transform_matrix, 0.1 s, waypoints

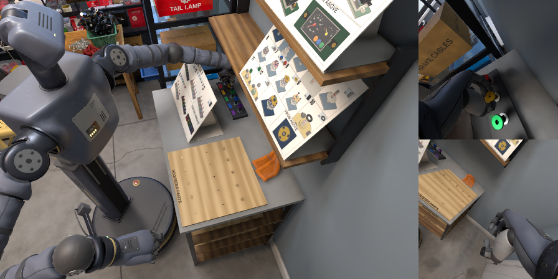R 442 -300 352, 0 0 -100, 76 65 0, 11, tips 17 28 107, 17 66 108, 6 43 74, -10 40 66, -21 39 60. L 417 696 67, 9 -11 -99, 65 -74 14, 24, tips 15 -27 124, 24 -67 125, 7 -66 126, -10 -41 66, -21 -39 59. Base. Camera 661 -401 1082, -19 55 -81, 95 31 -1
right matrix: -0.648 0.762 -0.004 0.442 0.762 0.648 0.005 -0.300 0.006 0.000 -1.000 0.352; gripper: 0.011; thumb: 0.017 0.028 0.107; index: 0.017 0.066 0.108; middle: 0.006 0.043 0.074; ring: -0.010 0.040 0.066; little: -0.021 0.039 0.060
left matrix: 0.751 0.654 0.095 0.417 0.661 -0.743 -0.107 0.696 0.001 0.143 -0.990 0.067; gripper: 0.024; thumb: 0.015 -0.027 0.124; index: 0.024 -0.067 0.125; middle: 0.007 -0.066 0.126; ring: -0.010 -0.041 0.066; little: -0.021 -0.039 0.059
base: 0.000 0.000 0.000

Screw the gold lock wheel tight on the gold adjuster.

right matrix: -0.648 0.762 -0.003 0.442 0.762 0.648 0.005 -0.300 0.006 0.000 -1.000 0.351; gripper: 0.012; middle: 0.006 0.043 0.073; little: -0.021 0.039 0.059
left matrix: 0.944 0.328 0.048 0.416 0.331 -0.934 -0.135 0.697 0.000 0.143 -0.990 0.067; gripper: 0.018; thumb: 0.015 -0.031 0.123; index: 0.024 -0.065 0.125; middle: 0.007 -0.063 0.125; ring: -0.010 -0.040 0.066; little: -0.022 -0.040 0.058
base: 0.000 0.000 0.001
